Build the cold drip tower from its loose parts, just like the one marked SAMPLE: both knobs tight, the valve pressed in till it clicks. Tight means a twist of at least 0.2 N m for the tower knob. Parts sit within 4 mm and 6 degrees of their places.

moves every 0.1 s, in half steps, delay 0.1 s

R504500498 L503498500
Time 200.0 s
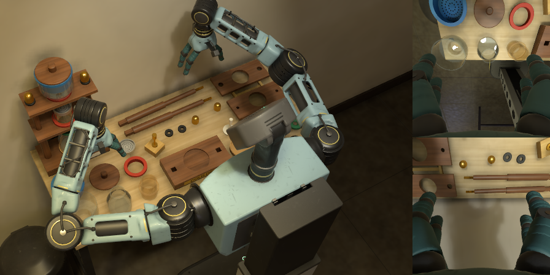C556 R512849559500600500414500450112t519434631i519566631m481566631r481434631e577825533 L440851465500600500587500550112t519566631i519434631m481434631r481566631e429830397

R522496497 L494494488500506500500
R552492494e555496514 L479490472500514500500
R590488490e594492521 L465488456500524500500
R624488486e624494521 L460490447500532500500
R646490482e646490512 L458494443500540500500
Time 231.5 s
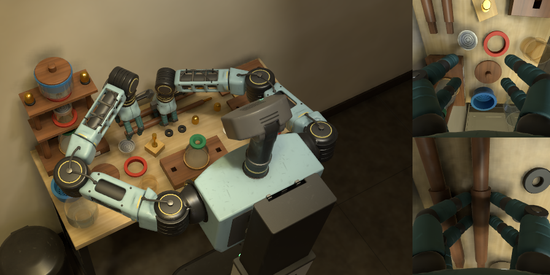C556 R482911546496600507550508414022t518481630i519518630m481518630r481481630e558842528 L456868506500600501553500415058t518537631i519463631m481463631r481537631e429830436

Rm500504501r500497501
Rt500504500i500496500m500496500r500504500 Lt500495500i500505500m500505500r500495500
Ri500495500m500495500
Rt500504500i500495500m500495500r500505500 Lt500495500i500505500m500505500r500495500
Rt500504500i500495500m500495500r500505500 Lt500495500i500505500m500505500r500495500
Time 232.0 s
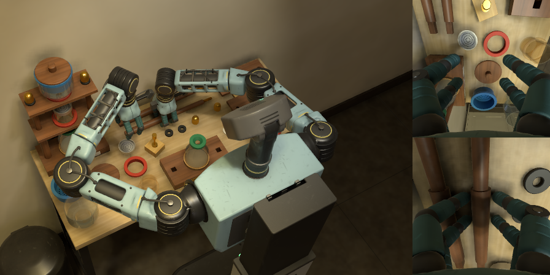C556 R482912546496600507550508414025t518479631i519521631m481521631r481479631e558842528 L456868506500600501553500415052t518534631i519466631m481466631r481534631e429830436

Rt500504500i500496500m500496500r500502500 Lt500499500i500501500m500501500r500499500
Rt500505498i500491497m500491497r500509497 Lt500492499i500512498m500513498r500488498
Rt500516493i500475488m500475488r500525488 Lt500497500i500503500m500503500r500497500
Rt500524487i500463477m500463477r500537477 Lt500492499i500512498m500512498r500488498
Rt500523488i500464478m500465478r500535479 Lt500501501i500497501m500497501r500503501
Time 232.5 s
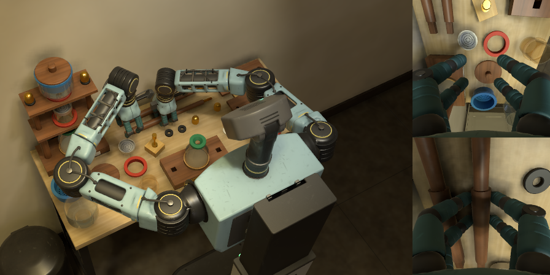C556 R482912546496600507550508414019t518482630i519518631m481517631r481482631e558842528 L456868506500600501553500415036t518527631i519475630m481475631r481525630e429830436

Rt500522489m500465478
Rt500522489i500463477m500463477r500536479 Lm500494501
Rt500523489i500462476m500463476r500536478 Lt500502500m500497500
R503494499 Lr500501500
R503476499
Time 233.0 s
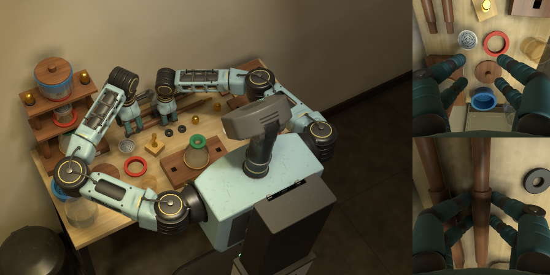C556 R482912546496600507550508414017t518484629i519517631m481517631r481483630e558842528 L456868506500600501553500415039t518528632i519472631m481472631r481528631e429830436

R504452498499504502500
R508424493495516509500
R515404490489530515500e547460530
R524390486481548521500e568460538
R531384483472560528500e581464540
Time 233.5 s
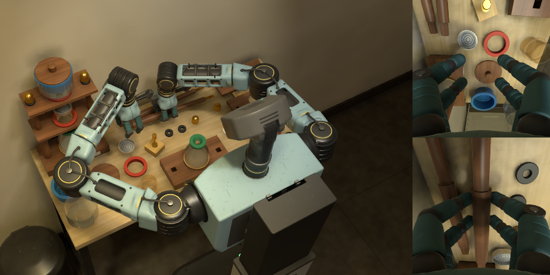C556 R482902545493600506544508411017t518484629i519517631m481517631r481483630e562838531 L456868506500600501553500415040t518528631i519472631m481472631r481528631e429830436

R534382481467570529500e587470537
R537380480462574529500
R538384478459574527500
R541390478453574526500
R542400476449572524500
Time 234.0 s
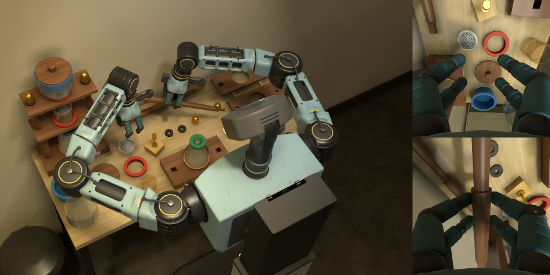C556 R488880542474596493501493400017t518484629i519517631m481517631r481483630e578832538 L456868506500600501553500415040t518528631i519472631m481472631r481528631e429830436

R545410475446570522500
R546424473443568518500
R547436472440566516500e582508502
R547450472436564514500e583514497
R547460472433562512500e583518493 L503500502
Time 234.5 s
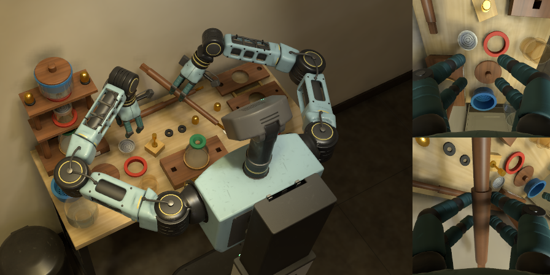C556 R495863537454586479460458418017t518484629i519517631m481517631r481483630e595832540 L456868506500600501553500415040t518528631i519472631m481472631r481528631e429830436

R548472470432560509500e583520488 L511508520
R549478468429558507500 L521518547
R550486469425554505500 L533540575502500504500
R551494467424550504500 L544560595506500506500
R550500469422546503500 L549574607509500508500
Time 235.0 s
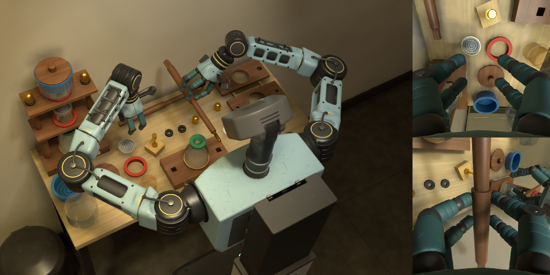C556 R503857531439572467440431460017t518484629i519517631m481517631r481483630e612836538 L458870510500600500553500415040t518528631i519472631m481472631r481528631e431830442

R549504468421544500500 L551582611510500506500
R546506469418540498500 L550586613510500506500
R543508470416538497500 L550588613510500506500
R545512471414532496500 L550588613510500506500e592526584
R546516469413528494500 L549586610510500506500
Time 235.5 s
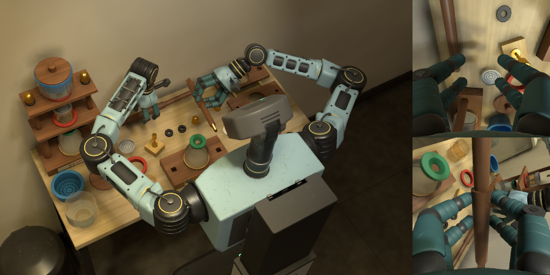C556 R512857525426551456437425519017t518484629i519517631m481517631r481483630e628840531 L467884531497600504553505415040t518528631i519472631m481472631r481528631e444836459

R551520465413524494500 L545576598510502506500
R555526461413522491500e558498455 L538564582510502506500
R556530459413518491500e553496457 L524542554
R555534461413512491500e544502461 L513522529
R549534464419508492500e532528461
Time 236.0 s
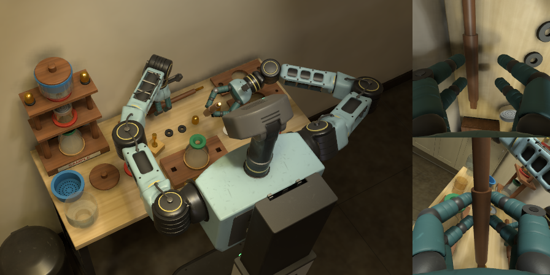C556 R523861518418523448443458571017t518484629i519517631m481517631r481483630e640841522 L476900552494599508552510415040t518528631i519472631m481472631r481528631e463840473

R541532469424504491500e524552459
R533526475440502493500e519556460 L500500500503500499500
R522518483461500496500t500522490i500462475r500536479e512542472
Re504524486
hold
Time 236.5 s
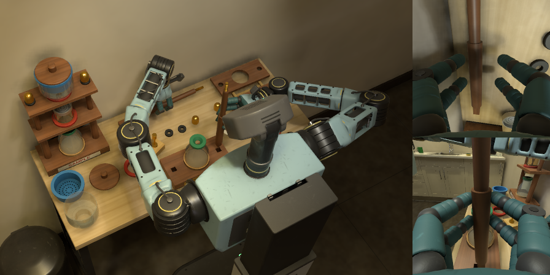C556 R531866513417502445445498583017t518484629i519517631m481517631r481483630e646848515 L477902554493599510552512415040t518528631i519472631m481472631r481528631e465841473

hold
hold
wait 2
L499498495
R498498496 L497498494
hold
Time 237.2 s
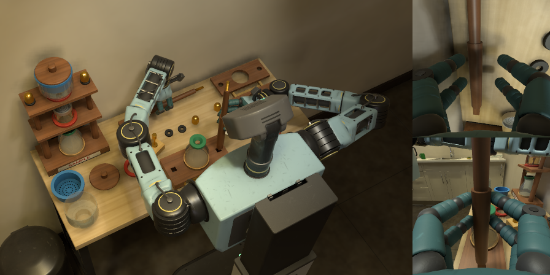C556 R531867512417500444444500583017t518483630i519517631m481517631r481483630e646849514 L477902554493599510552512415040t518528631i519472631m481472631r481528631e465841473

hold
hold
L499500497
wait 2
Lt500494500i500492500m500493500r500493500
Lt500483500i500488500m500488500r500491501
Lt500483500r500490501
